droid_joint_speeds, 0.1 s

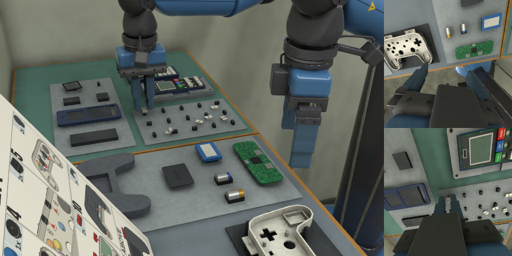R joints 5 13 85 0 -98 107, 517 -257 28, 0 0 -100, -93 38 0, 16. L joints -14 13 100 0 -113 -31, 495 116 110, 0 0 -100, -71 -71 0, 94. Torso joints 777. Camera 959 420 448, -56 -65 -51, -76 65 1

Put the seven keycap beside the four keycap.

[-0.01, -0.01, -0.05, 0.00, 0.06, 0.01, 0.83, 0.01, 0.01, -0.02, 0.00, 0.01, 0.00, 0.00, 0.000]
